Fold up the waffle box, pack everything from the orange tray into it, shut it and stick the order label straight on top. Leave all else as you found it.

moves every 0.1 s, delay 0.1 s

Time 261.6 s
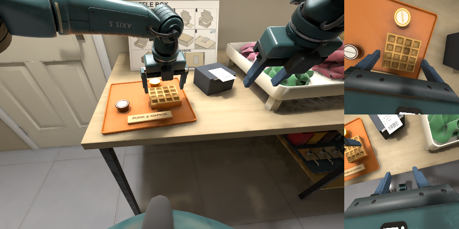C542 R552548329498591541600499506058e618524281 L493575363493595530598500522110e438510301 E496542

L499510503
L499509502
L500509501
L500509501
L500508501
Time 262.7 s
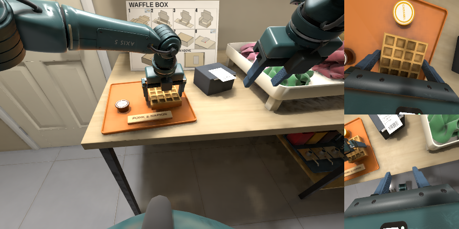C542 R552548329498591541600499506058e618524281 L492583364493595530597500522105e438513303 E496542

hold
hold
L500500500500500500495
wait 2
L500495500
L499489499e501492496
L498482497
R498500501 L497476494
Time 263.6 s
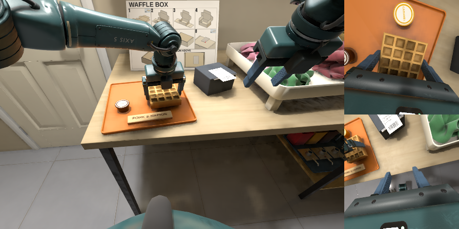C542 R552548329498591541600499506058e618524281 L492580364493595530598500522105e438511302 E496542

R490501508500499500500 L495473493
R482502515500498500500 L493475492
R478502518500497500500 L485481488
R477501518500497500500 L477485483
R477501518500497500500 L474487481
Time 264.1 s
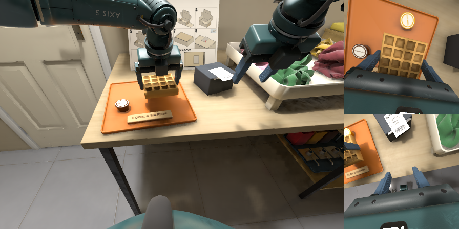C542 R544549336497591540600500509058e611523289 L486567359493595530598500522105e429502296 E496542

R477502518500497500500 L473488481
R478503518501497501500 L473487481
R478502517501497501500 L474487480e473488482
R478502517500497500500 L474487480
R477502517500497500500 L474487480
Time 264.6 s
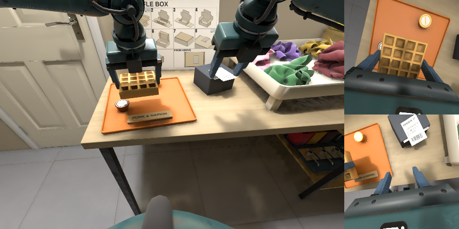C542 R532550346494591540599500515058e601522298 L472560348493595530598500522105e413496287 E496542

R477502518501497500500 L477488477499502500500
R478502518501497500500 L481489472500504500500
R476505518 L482489469500505500500
R473508518500498501500 L481489469499505501500e475496474
R472510519 L480489469499505501500
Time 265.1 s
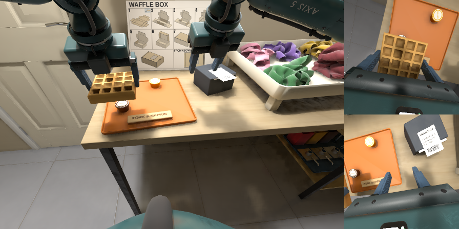C542 R519552356492591540598500520058e588522306 L460554334495595531599500516105e398495274 E496542

R473510520 L481489469500505500500
R473510519501499500500 L481490469500505500500
R473510518 L482491472499505500500
R474510518 L489494483
R473510519500499500500 L496498494
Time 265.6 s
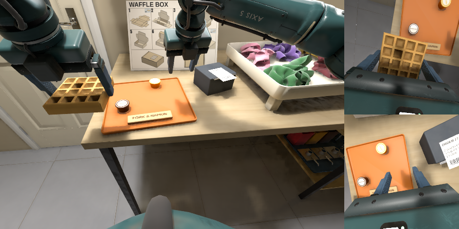C542 R504558366491591540598500521058e573524312 L450548318498595531600500507105e386498262 E496542

R473510519
R474510518
R479512517501499500500
R484514516
R486515515
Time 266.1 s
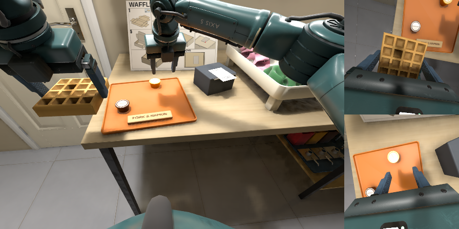C542 R492563375491591540597500523058e559526314 L449548317498595530600500507105e386498262 E496542

R485515515
R485515515
R486514514
R492508508
R498502502
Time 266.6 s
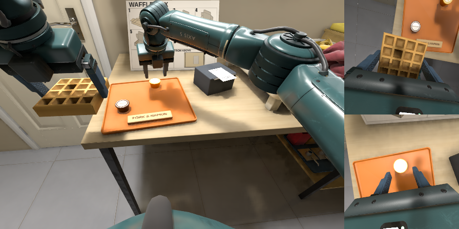C542 R483572384491591540597500523058e545531314 L449548317498595530600500507105e386498262 E496542

hold
R500500500
hold
hold
R499509503
R498518506
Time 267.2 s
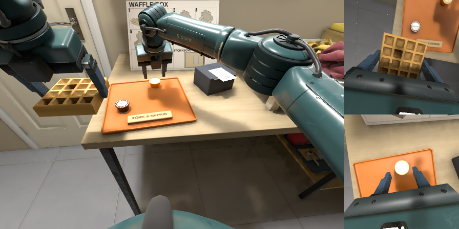C542 R483572384491591540597500523058e545532314 L449548317498595530600500507105e386498262 E496542

R498519506
R499514505
R498513505
R498512505
R499507503
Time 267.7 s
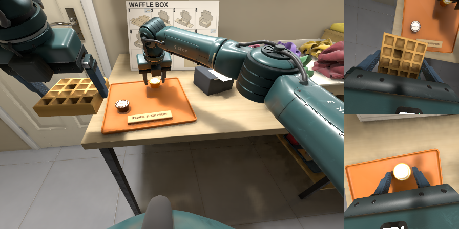C542 R482581387491591540597500523058e541536314 L449548317498595530600500507105e386498262 E496542

hold
hold
R501500500500500500485
hold
R500500500
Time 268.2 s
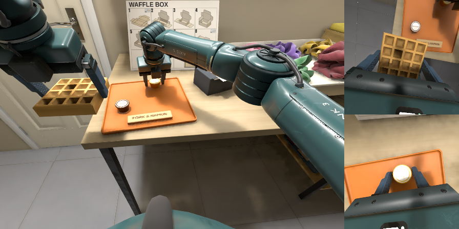C542 R482582388491591540597500523047e541536314 L449548317498595530600500507105e386498262 E496542

hold
hold
R500500500500500500496
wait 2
R500495500
R500489500
R500482497
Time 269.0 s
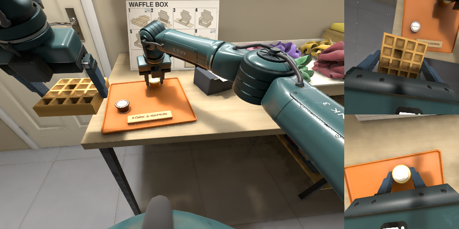C542 R482581388491591540597500523046e541536314 L449548317498595530600500507105e386498262 E496542

R501476494
R502473493
R502475492
R508480485
R514483478
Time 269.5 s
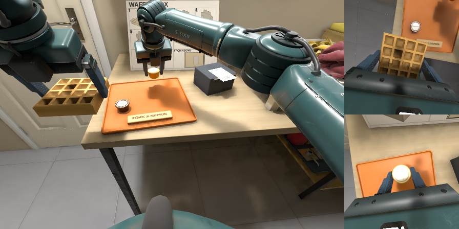C542 R484568383491591540597500523046e547528314 L449548317498595530600500507105e386498262 E496542

R518485475
R519484473
R518485474
R519484474
R519485474
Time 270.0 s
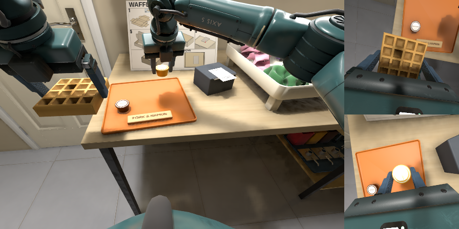C542 R492560370491591541597500523046e561524313 L449548317498595530600500507105e386498262 E496542

R519485474
R523489473499502500500
R528494471499503500500
R531495471499504500500
R531495471499504500500
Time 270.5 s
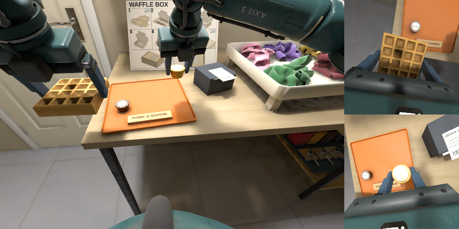C542 R507553353492591541598500519046e581520308 L449548317498595530600500507105e386498262 E496542

R530496470499504500500
R530496470500504500500e530495484
R531495471500504500500
R532494471499504499500
R531495471499503500500
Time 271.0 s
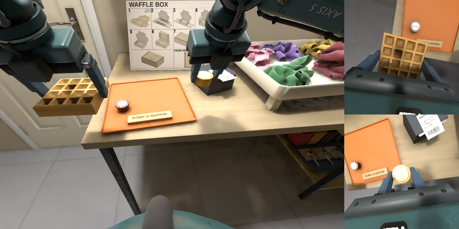C542 R524551337495591541599500512046e598519299 L449548317498595530600500507105e386498262 E496542

R531495470499504500500
R530495471499504500500
R528496473499503499500
R517498483499502499500
R506499494
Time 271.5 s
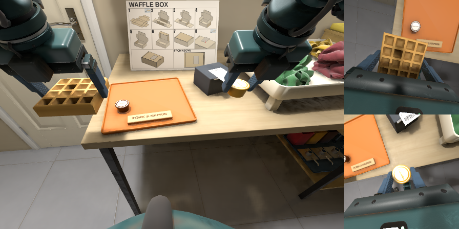C542 R538548323497591541600500507046e610520289 L449548317498595530600500507105e386498262 E496542

hold
hold
hold
hold
B500498500
B500496500
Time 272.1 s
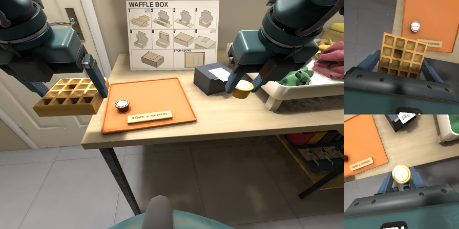C542 R538548323498591541600499506046e610520289 L449548317498595530600500507105e386498262 E496542

B500495500
B500494500
B500492500
B500491500
B500490500
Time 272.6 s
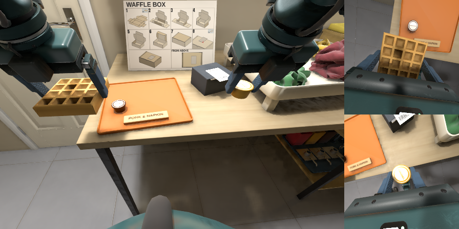C542 R538548323498591541600500506046e610520289 L449548317498595530600500507105e386498262 E496542

B500489500
B500487500
B500485500
B500484500
B500483500
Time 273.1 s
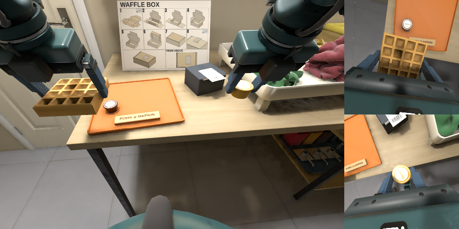C542 R538548323498591541600500506046e610520289 L449548317498595530600500507105e386498262 E496542

R500500500 B500482500
B500481500
B500480500
B501478500
B501477500
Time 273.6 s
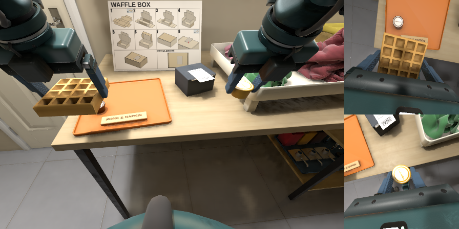C542 R538548323498591541600500506046e609520289 L449548317498595530600500507105e385498262 E496542

B500476500
B500475500
B500474500
B500472500
B500471500
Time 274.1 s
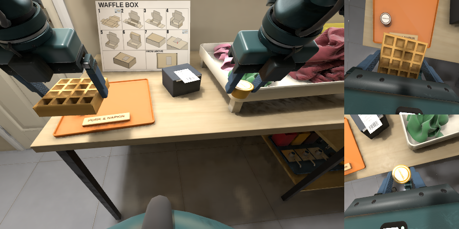C542 R538548323498591541600500506046e610520289 L449548317498595530600500507105e386498262 E496542

B500470500
B500470500
B500469500
B500468500
B500467500
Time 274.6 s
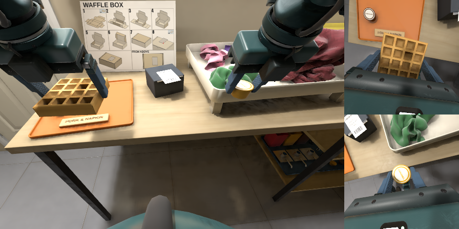C542 R538548323498591541600500506046e608520289 L449548317498595530600500507105e384498262 E496542

B501466500
B501465500
B500464500
B500464500
B500464500
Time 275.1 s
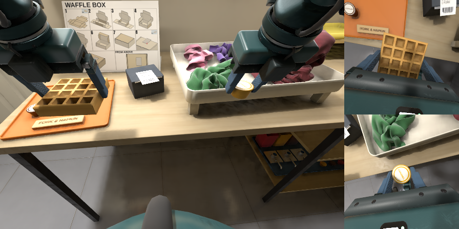C542 R538548323498591541600500507046e610520289 L449548317498595530600500507105e386498262 E496542

L500500500 B500463500
B500462500
B500461500
B500461500
B500461500
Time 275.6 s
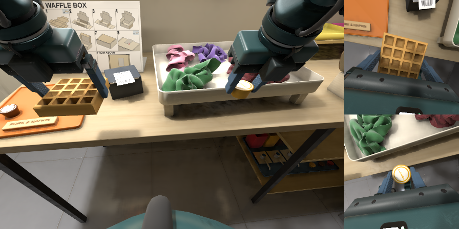C542 R538548323498591541600500506046e608520289 L450548317498595530600500507105e384498262 E496542

B501461500
B501460500
B500460500
B500460500
B500460500
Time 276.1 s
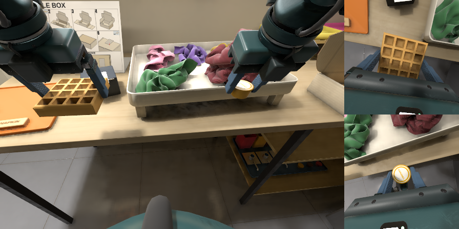C542 R538548323498591541600500507046e610520289 L450548317498595530600500507105e386498262 E496542

B500459500
B500459500
B500459500
B500459500
B501459500
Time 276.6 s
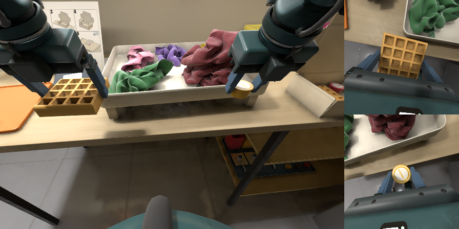C542 R538548323498591541600500507046e610520289 L450548317498595530600500507105e386498262 E496542

B501460500
B500460500
B500459500
B500460500
B500460500
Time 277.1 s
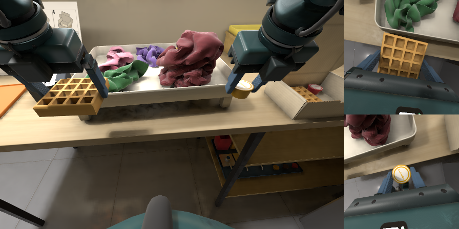C542 R538549323498591541600500507046e610520289 L449548317498595530600500507105e386498262 E496542

B500460500
B500461500
B501461500
B501462500
B500462500
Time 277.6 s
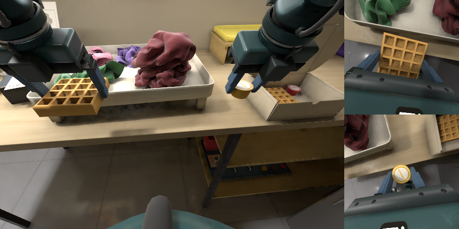C542 R538548323498591541600500506046e610520289 L450548317498595530600500507105e386498262 E496542

B500463500
B500463500
B500464500
B500465500
B500466500
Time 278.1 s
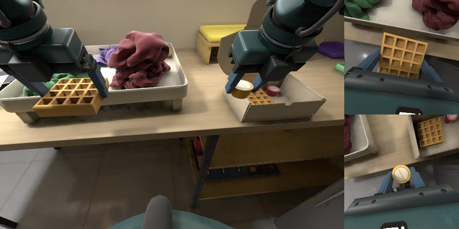C542 R538548323498591541600500507046e610520289 L449548317498595530600500507105e386498262 E496542

B500466500
B500467500
B501467500
B501469500
B500470500
